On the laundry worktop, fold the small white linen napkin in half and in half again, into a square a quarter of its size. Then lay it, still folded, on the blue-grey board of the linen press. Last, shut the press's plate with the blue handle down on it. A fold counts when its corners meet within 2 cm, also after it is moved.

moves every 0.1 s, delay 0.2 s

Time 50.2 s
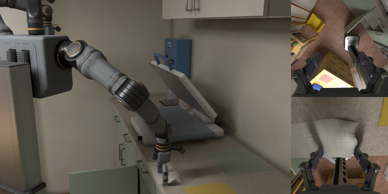C515 R515672542499600505516505401093e486562485 L357544673500600500586500450106e306473611

R507477504501498500500
R514480510500496500500
R522485513500494500500
R524490513500493500500
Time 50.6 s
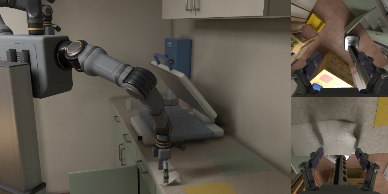C515 R517666543499600506517506402093e496548491 L357544673500600500586500450106e306473611

R515499508
R504507504
R497512500500499500500
R495512499
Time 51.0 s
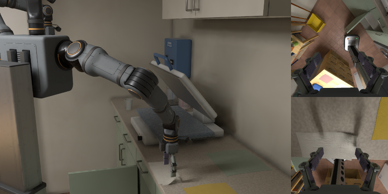C515 R524665547498600506524506403093e491558489 L357544673500600500586500450106e305473611

R494511499
R494511499
R494511498
R494510498
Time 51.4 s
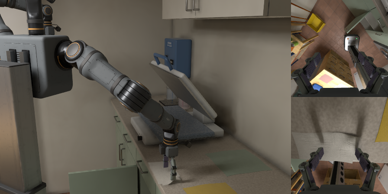C515 R523669547498600506524506403093e486566488 L357544673500600500586500450106e305473611

R495506498
hold
hold
hold
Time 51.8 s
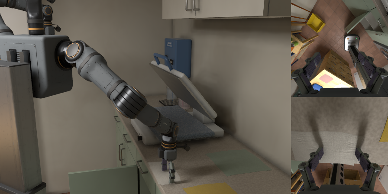C515 R521671547499600505524505403094e484569488 L357544673500600500586500450106e305473611

hold
R499502500498500500500
R499503499496500499500
R496502497496500499500
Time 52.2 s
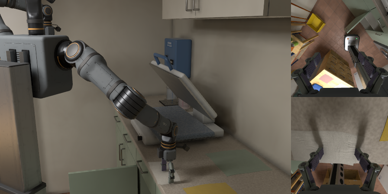C515 R521672547499600505524505403094e484570488 L357544673500600500586500450106e306473611

R493501493
R491501490499500500500
R490501488
R490501487500499500500
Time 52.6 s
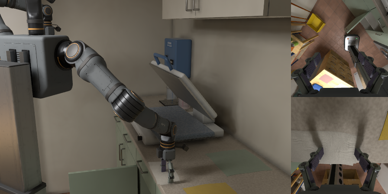C515 R520672546500600500525500403093e483571488 L357544673500600500586500450106e305473611

R489500487
hold
hold
R498501498
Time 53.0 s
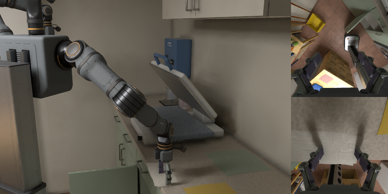C515 R516672542500600500525500403093e484566486 L356544673500600500586500450106e305473611

hold
hold
R497500494500498500500
R496500490500497500500
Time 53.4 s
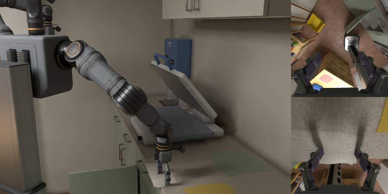C515 R516672542500600500525500403094e484565486 L357544673500600500586500450106e306473611

R496501490500497500500
hold
hold
hold
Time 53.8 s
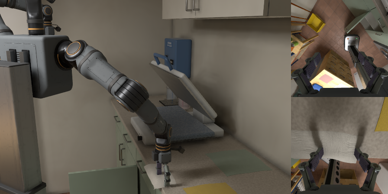C515 R515672540500600501528501404094e486562485 L357544673500600500586500450106e305473611

hold
hold
hold
R499493499
